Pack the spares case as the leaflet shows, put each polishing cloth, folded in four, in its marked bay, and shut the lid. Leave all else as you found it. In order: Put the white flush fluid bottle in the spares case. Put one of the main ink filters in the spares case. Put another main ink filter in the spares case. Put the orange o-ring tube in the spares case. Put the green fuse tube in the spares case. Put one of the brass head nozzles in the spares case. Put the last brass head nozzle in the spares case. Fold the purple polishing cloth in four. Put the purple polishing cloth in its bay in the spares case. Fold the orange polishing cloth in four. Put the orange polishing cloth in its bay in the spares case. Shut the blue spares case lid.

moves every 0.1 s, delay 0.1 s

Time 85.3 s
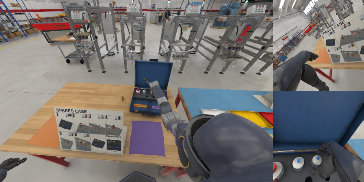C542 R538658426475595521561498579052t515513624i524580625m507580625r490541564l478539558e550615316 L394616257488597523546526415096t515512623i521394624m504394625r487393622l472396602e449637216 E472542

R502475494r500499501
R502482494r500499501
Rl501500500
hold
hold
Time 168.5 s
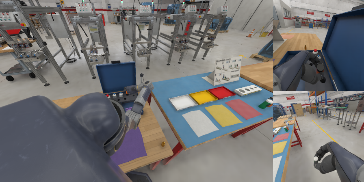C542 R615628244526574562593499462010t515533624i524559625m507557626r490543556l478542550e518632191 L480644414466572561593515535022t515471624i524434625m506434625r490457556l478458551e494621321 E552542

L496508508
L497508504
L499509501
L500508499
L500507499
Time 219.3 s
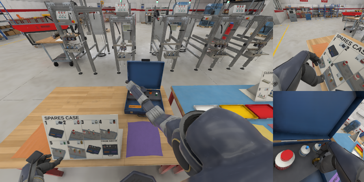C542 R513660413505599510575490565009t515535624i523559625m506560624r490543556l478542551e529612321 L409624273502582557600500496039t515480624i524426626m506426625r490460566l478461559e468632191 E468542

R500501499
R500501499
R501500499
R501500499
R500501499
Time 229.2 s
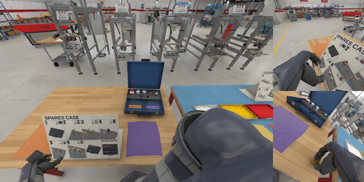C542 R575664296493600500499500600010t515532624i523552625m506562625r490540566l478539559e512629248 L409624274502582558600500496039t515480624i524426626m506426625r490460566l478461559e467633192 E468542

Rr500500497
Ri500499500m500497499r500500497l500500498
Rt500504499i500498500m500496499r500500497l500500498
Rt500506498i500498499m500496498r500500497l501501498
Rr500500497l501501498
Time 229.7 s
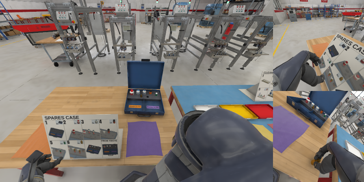C542 R575664296493600500499500600008t516534624i523552625m506561625r490540561l479539555e512629248 L409624274502582558600500496039t515480624i524426626m506426625r490460566l478461559e467633192 E468542

Rt500507498i500498499m500494498l500501498
R500501500r500501498l500500498
Rl500501498
Rt499507498r499501499
Rt499509498i499498500m499493497r499501499l500501499
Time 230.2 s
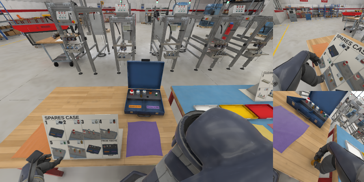C542 R575664296493600500499500600006t516535623i523550624m507561625r491541558l479541552e512629248 L409624274502582558600500496039t515480624i524426626m506426625r490460566l478461559e467633192 E468542

hold
Rt500504499i500499500m500496499
Rt500499500i500500499m501500500r501499501
Rt500498500i501502500m501501500
Rm500502500
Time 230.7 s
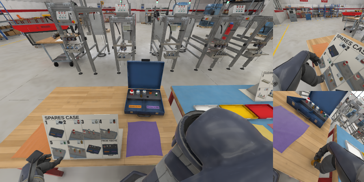C542 R575664296493600500499500600007t516534624i523550624m507561626r490541557l478542551e512629248 L409624274503582558600500496039t515480624i524426626m506426625r490460566l478461559e467633192 E468542

Ri500502500
hold
Rt500498500i500503500m500502500
hold
Rm500501500
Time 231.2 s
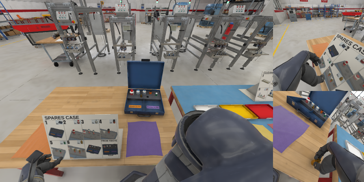C542 R575664296493600500499500600012t516532624i524554624m507564626r491540558l478542551e512629248 L409624274502582558600500496039t515480624i524426626m506426625r490460566l478461559e467633192 E468542

Rt500501500
Rt500498500i500509501m500502500r499500502l500499501
Rt500497500i500510501l500500503
Ri500509501r499500504l500499503
Rt500498500l501497504
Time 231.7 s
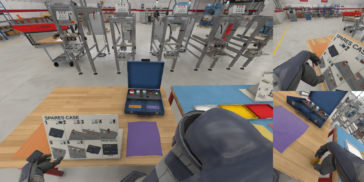C542 R575664296493600500499500600021t516529624i524563625m507566626r490540560l478541553e512629248 L409624274502582558600500496039t515480624i524426626m506426625r490460566l478461559e467633192 E468542

R501500499t500496500i500504500m499502499l501498504
R503500499r500500502l501499503
Rm500502500r500500502
Rr500500502l500500502
Rr500500502
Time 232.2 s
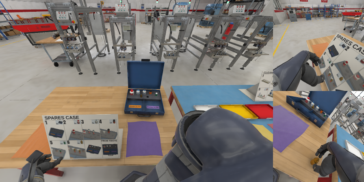C542 R575664295493600500499500600028t515525624i524568625m506569625r490540564l479539558e513629248 L409624274502582558600500496039t515480624i524426626m506426625r490460566l478461559e467633192 E468542

Rr500500502
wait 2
R501500500t500503500i500497500m500496500
hold
R501500499t500503501
Rt500503500m500498499
Rt499501500m499500500
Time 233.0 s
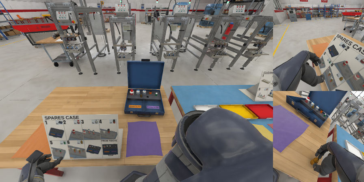C542 R576664295493600500499500600023t516528624i524565625m507565625r490540566l478539559e513630248 L409624274502582558600500496039t515480624i524426626m506426625r490460566l478461559e467633192 E468542

Rm499500500
Rt500504500i500496500m500496500
hold
Rt500504500i500496500m501495500
Rt500504500i500496500m500496500
Rt500501500i500496500m500496500
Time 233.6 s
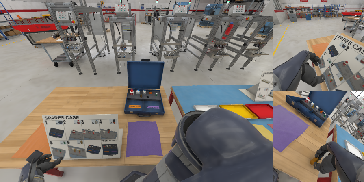C542 R576664295493600500499500600013t515533624i524561625m507560625r490540566l478539559e513630248 L409624274502582558600500496039t515480624i524426626m506426625r490460566l478461559e467633192 E468542

Ri499500500m500499500
Rt500505498i499499499m500498498r500500499
Rt501511497i499497499m500496498r500500497l501501498
Rt501513496i499494498m499494497
Rr500500497l501501497
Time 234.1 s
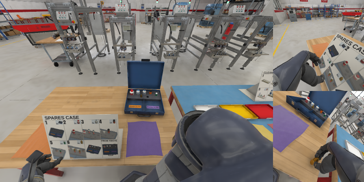C542 R576664295493600500499500600011t515534624i523560625m507560625r490540564l479539558e513630248 L409624274502582558600500496039t515480624i524426626m506426625r490460566l478461559e467633192 E468542

Ri499493498m499493497r500500497
Rm500493497l500500498
Rr500500497l500500498
Ri499494498l500500498
Rr500501497l500501498
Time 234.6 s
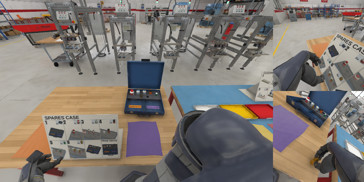C542 R576664295493600500499500600010t515535624i524560625m506559625r490540560l479540555e513630248 L409624274502582558600500496039t515480624i524426626m506426625r490460566l478461559e467633192 E468542

hold
Rr500501498l500501498
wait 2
R500493499501500500500r500501499l500501499
R500487499502500500500
R499483500503500500500
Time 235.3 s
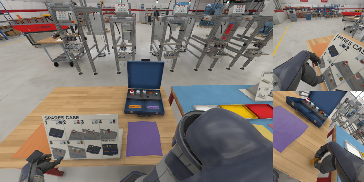C542 R576662295493600501499499600010t515535624i524560625m506559625r490542557l478542551e513630249 L409624274502582558600500496039t515480624i524426626m506426625r490460566l478461559e467633192 E468542

R498480502503500500500r499501499
R497476506
R496474511
R493474516
R491476520500501501500
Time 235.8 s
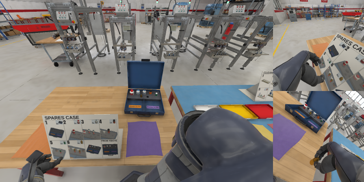C542 R574650299493600504499496600010t515535624i524560625m506559625r489543556l478542551e515631250 L409624274502582558600500496039t515480624i524426626m506426625r490460566l478461559e467633192 E468542

R490482526500506500500
R488487532500510500500
R486492536501512500500e500497489
R485497538501513500500e503498490
R484498539501513500500e510500492
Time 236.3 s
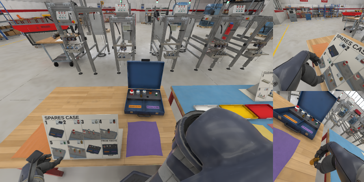C542 R567643316494600505514496599010t515535624i524560625m506559625r489543556l478542551e518631248 L409624274502582558600500496039t515480624i524426626m506426625r490460566l478461559e467633192 E468542

R484497540501513500500e517503498
R484497540501513500500
R484497540501513500500
R484496540500513500500
R484496541500513500500
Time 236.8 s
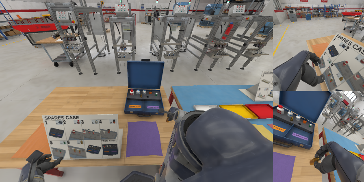C542 R558641339495600507537496593010t515535624i524560625m506559625r489543556l478542551e528634249 L409624274502582558600500496039t515480624i524426626m506426625r490460566l478461559e467633192 E468542

R484497541501513500500
R484497540501513500500
R485496541500512500500
R486496542500512500500
R486496541501513500500
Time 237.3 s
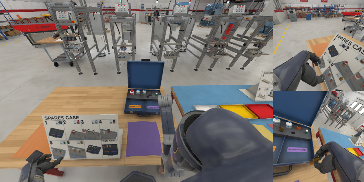C542 R549640362497600507558496581010t515535624i524560625m506559625r489543556l478542551e543637271 L409624274502582558600500496039t515480624i524426626m506426625r490460566l478461559e467633192 E468542

R486496540501513500500
R486497538500513501500
R486499536500512501500e502484541
R486502533501507500500
R488504530
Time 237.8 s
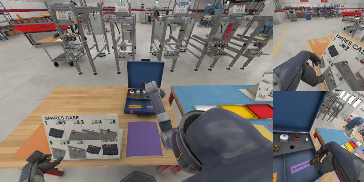C542 R542640384499600508576496565009t515535624i524560625m506557624r489543556l478542551e547630297 L409624273502582557600500496039t515480624i524426626m506426625r490460566l478461559e468632191 E468542

R489505527
R489506526
R489506526
R489506525
R489506523
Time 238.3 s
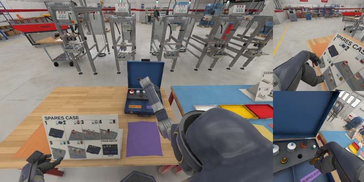C542 R535643399499600508576495565009t515535624i524560625m506557624r489543556l478542551e545623309 L409624273502582557600500496039t515480624i524426626m506426625r490460566l478461559e468632191 E468542

R490507520
R493509516
R496510511
R496510508
R496511506t500510497i499493498m500496499
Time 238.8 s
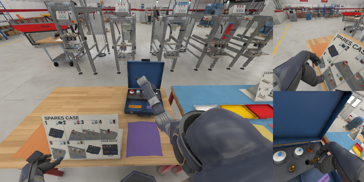C542 R531649409499600508576495565009t515535624i524560625m506557624r489543556l478542551e541618316 L409624273502582557600500496039t515480624i524426626m506426625r490460566l478461559e468632191 E468542

R496512504
R497511504
R499506502
hold
hold
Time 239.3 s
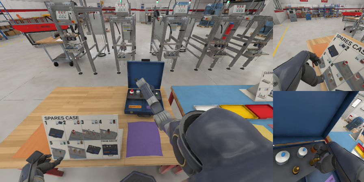C542 R530655412499600508576495565009t514535624i524559625m506557625r489543556l478542551e540617317 L409624273502582557600500496039t515480624i524426626m506426625r490460566l478461559e468632191 E468542

hold
R500499499
hold
R499499499500500498500
R499498498499500496500
R499498498499500495500
R500498499499500495500t502511496i498493497
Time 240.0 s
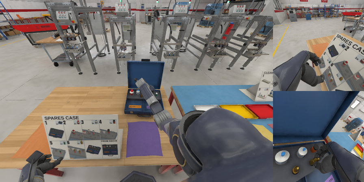C542 R530655412502600508576493565009t514535624i524559625m506557625r489543556l478542551e539617318 L409624273502582557600500496039t515480624i524426626m506426625r490460566l478461559e468632191 E468542

R500499499499500495500
R499499499499500495500
R498499499499500495500
R499499499499500495500
hold
